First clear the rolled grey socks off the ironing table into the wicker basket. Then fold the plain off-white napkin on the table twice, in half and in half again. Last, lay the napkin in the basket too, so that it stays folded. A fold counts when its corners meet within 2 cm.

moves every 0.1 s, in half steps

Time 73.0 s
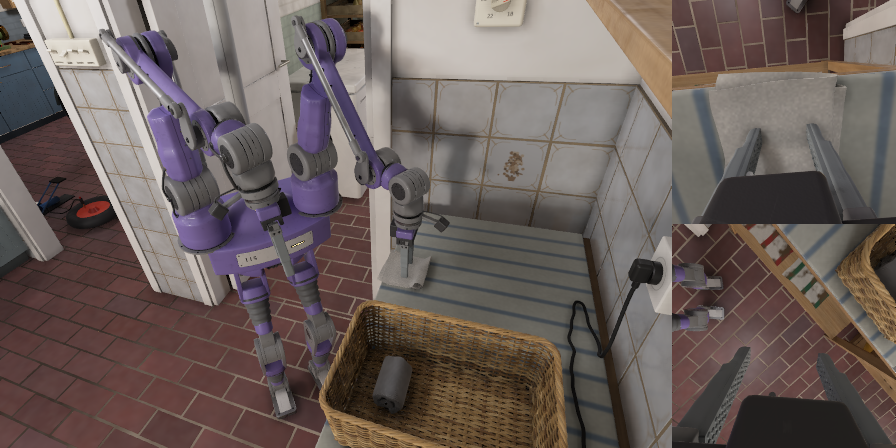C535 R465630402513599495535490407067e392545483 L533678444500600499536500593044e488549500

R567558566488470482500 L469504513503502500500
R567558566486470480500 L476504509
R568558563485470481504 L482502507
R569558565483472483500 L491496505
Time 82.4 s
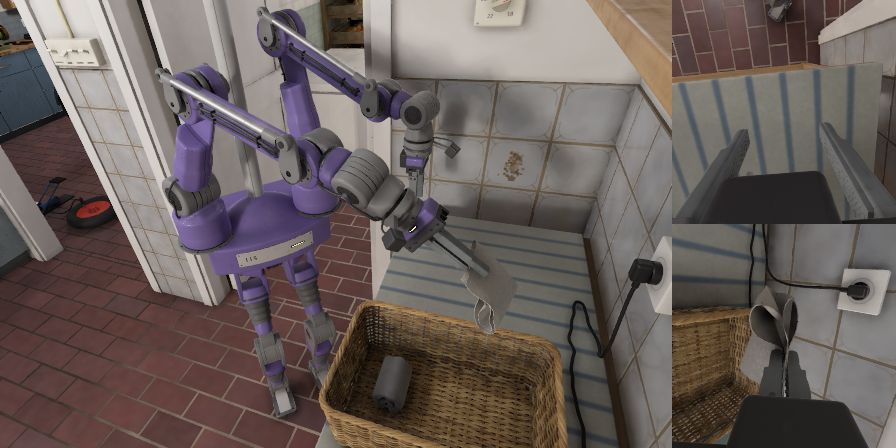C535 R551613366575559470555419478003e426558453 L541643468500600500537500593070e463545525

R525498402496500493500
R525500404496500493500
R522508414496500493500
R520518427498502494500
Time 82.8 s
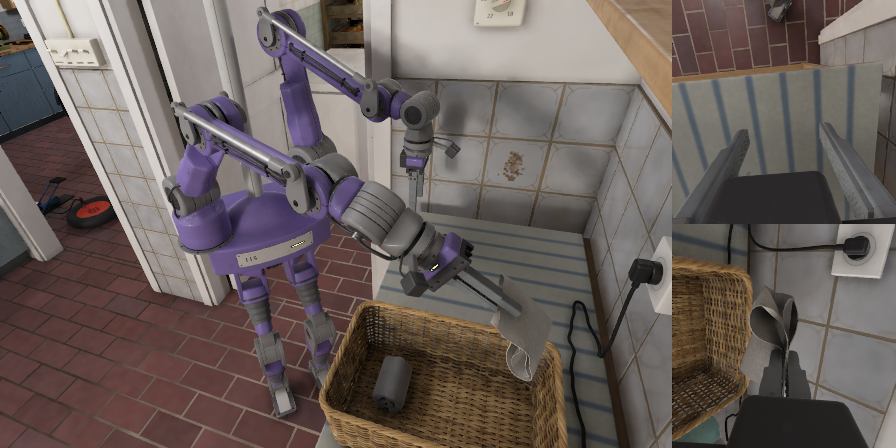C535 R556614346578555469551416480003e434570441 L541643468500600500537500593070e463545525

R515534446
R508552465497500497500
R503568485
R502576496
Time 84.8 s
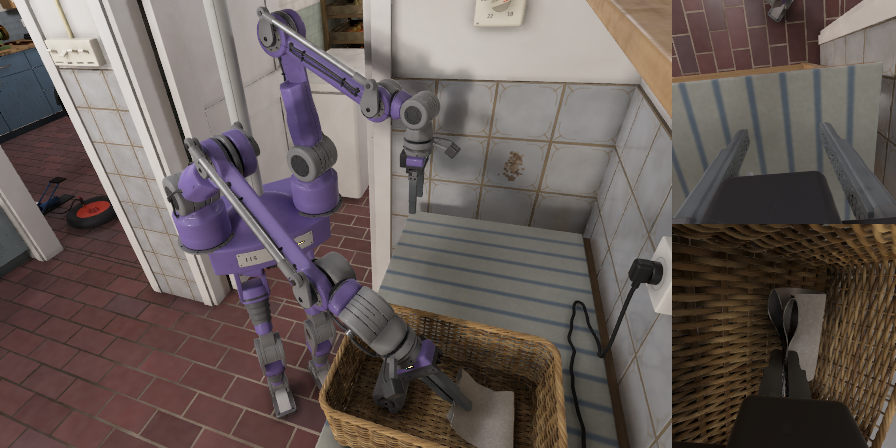C535 R543670346564572474567430473003e440584431 L541643468500600500537500593070e463545525

R479520509503500510500
R487510506504500507512
R495498504
R498490501501500502527
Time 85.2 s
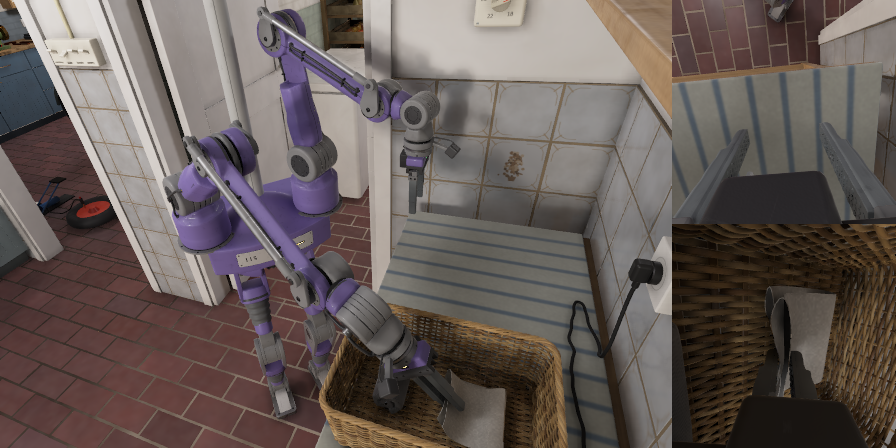C535 R541671347561575475569434472018e439583431 L541643468500600500537500593070e463545525

R500486500
R500486500
R500492500
hold
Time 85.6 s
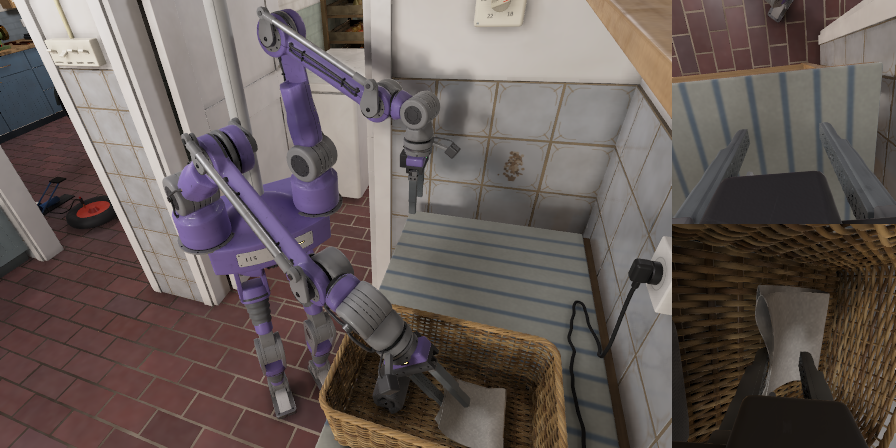C535 R541669347561575475570434472030e439582432 L541643468500600500537500593070e463545525

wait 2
R498494501
R494488502500500500503
R490478503
R485470504500500500505
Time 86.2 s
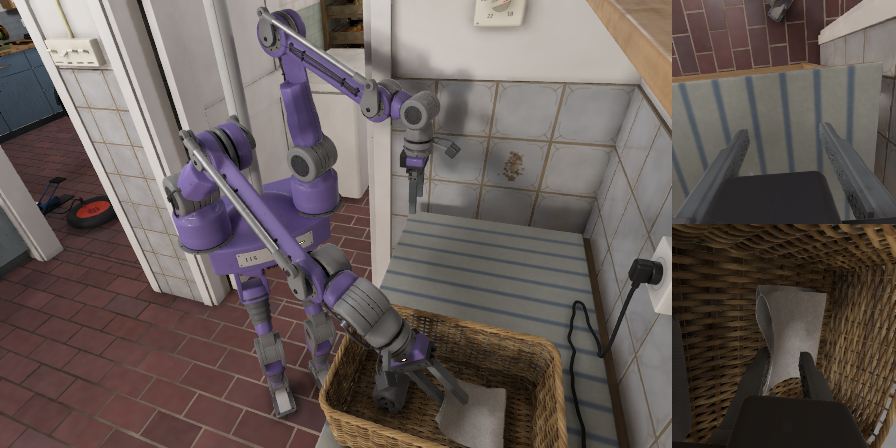C535 R539667347561575475570434472033e438580433 L541643468500600500537500593070e463545525

R482460507
R479452509500500500504
R478444511
R475436510500500500506
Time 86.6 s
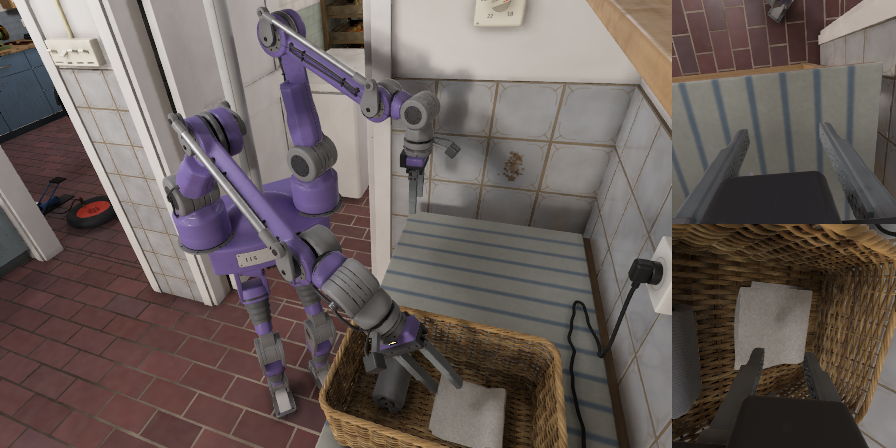C535 R535657349561575475570434472039e433573437 L541643468500600500537500593070e463545524

R472426510
R469420513500500500509
R466418518
R464422525499500498511
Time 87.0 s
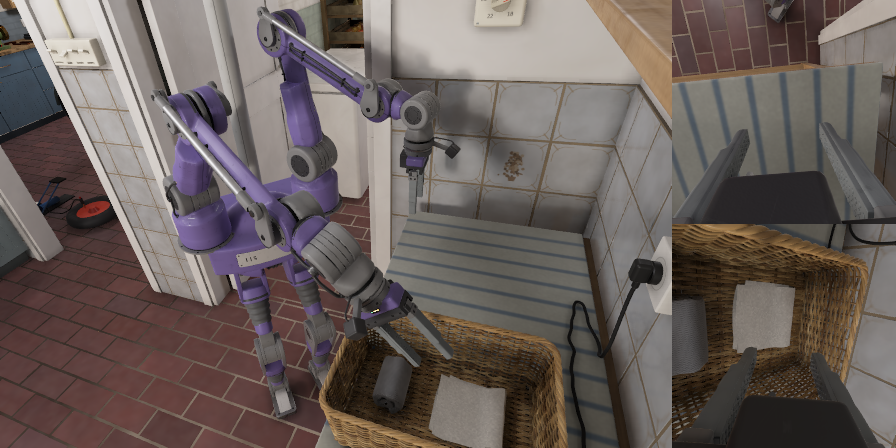C535 R529640352561575475570434472054e426564443 L541643468500600500537500593070e463545524

R462434529
R465446529500500500505
R473462524
R481478518
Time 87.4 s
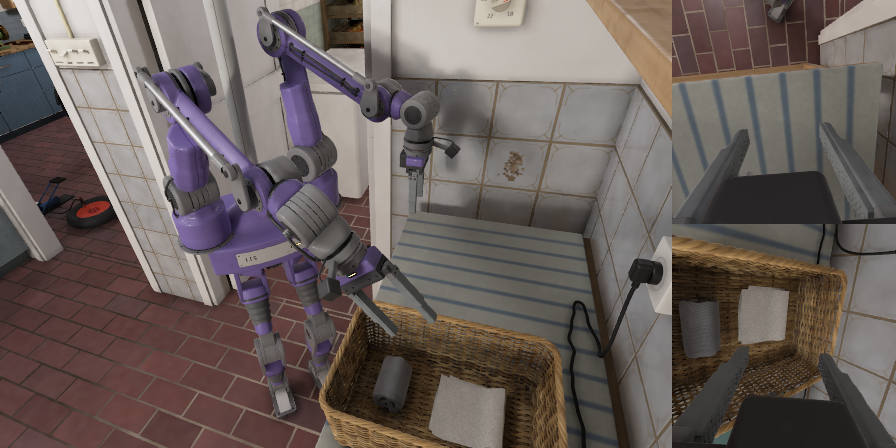C535 R521628358561575475570434472070e418556451 L541643468500600500537500593070e463545524

R490492510
hold
hold
R502500499
R500500497
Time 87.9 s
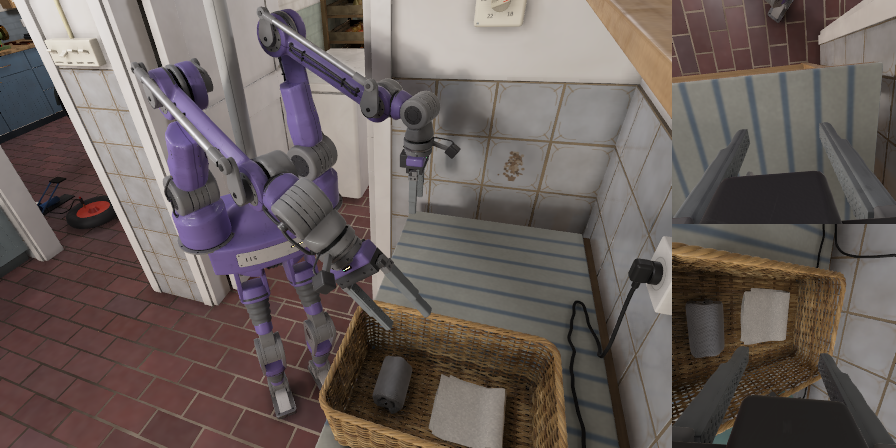C535 R520627359561575475570434472070e417555453 L541643468500600500537500593070e463545525

R497498490
R492496481
R485492463
R480488447
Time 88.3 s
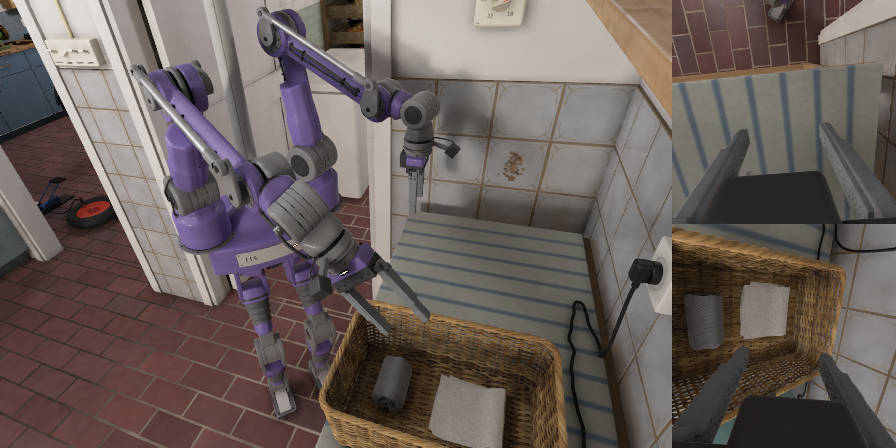C535 R518626355561575475570434472070e418556450 L541643468500600500537500593070e463545525

R477488441
R477488444
R483492457
R489494470
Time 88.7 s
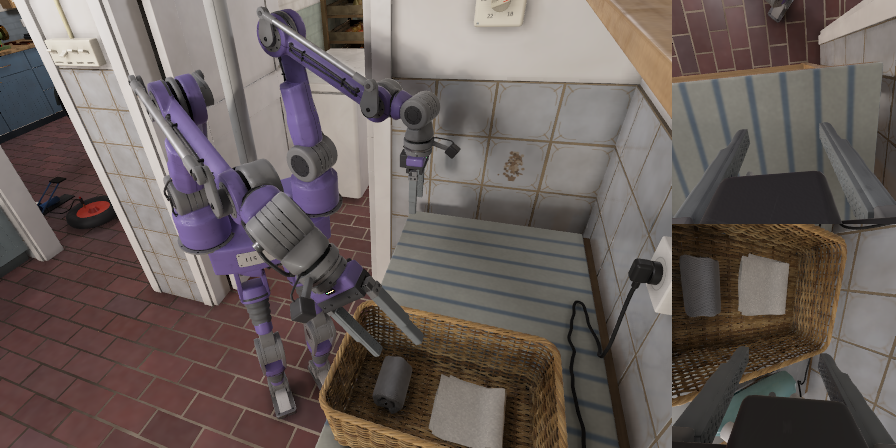C535 R514623344561575475570434472070e418560445 L541643468500600500537500593070e463545525

hold
hold
R500500500
hold
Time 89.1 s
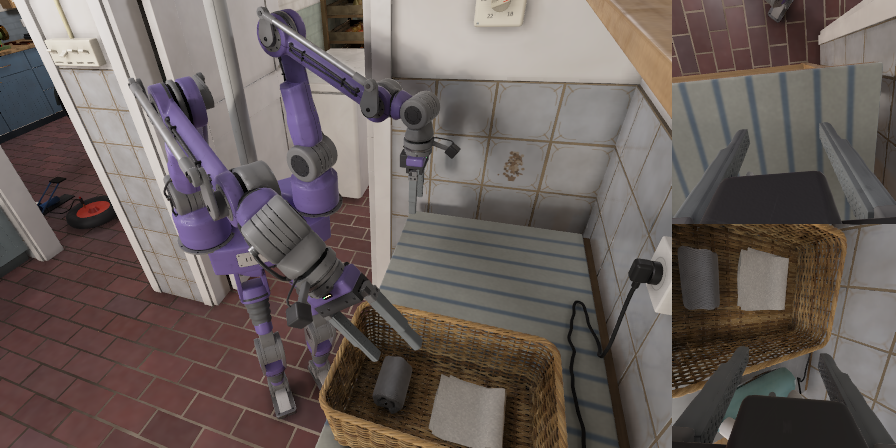C535 R513623342561575475570434472070e418560444 L541643468500600500537500593070e463545525

hold
hold
hold
hold
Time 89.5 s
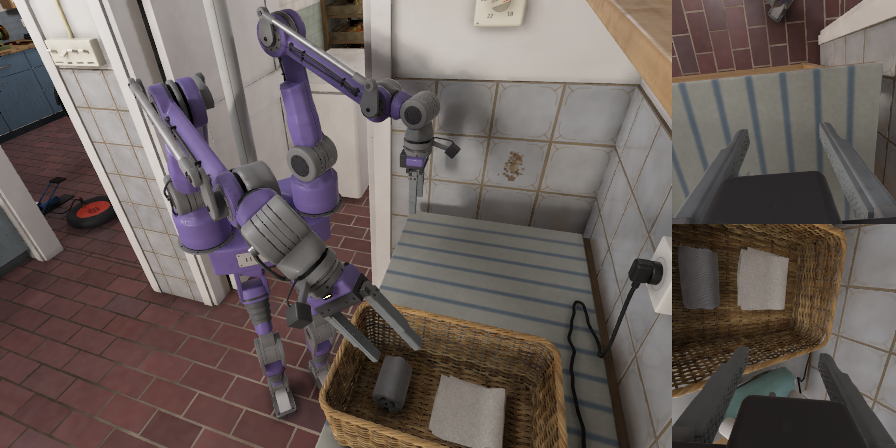C535 R513623342561575475570434472070e418560444 L541643468500600500537500593070e463545525

hold
hold
hold
hold
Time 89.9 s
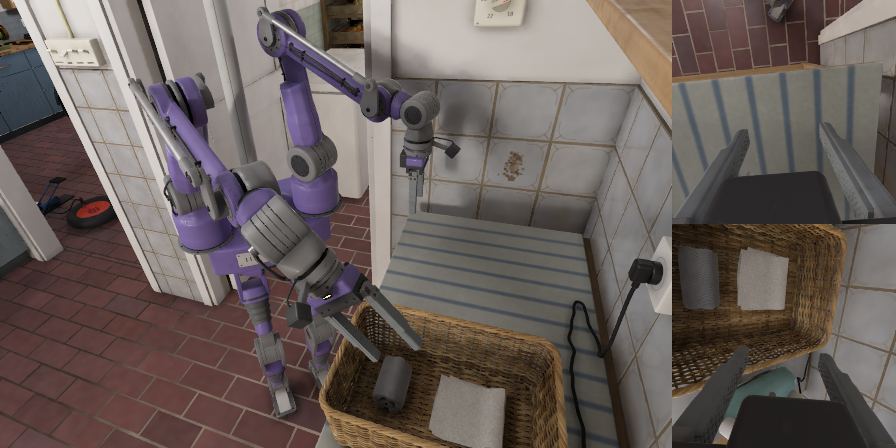C535 R513623342561575475570434472070e418560444 L541643468500600500537500593070e463545525

done
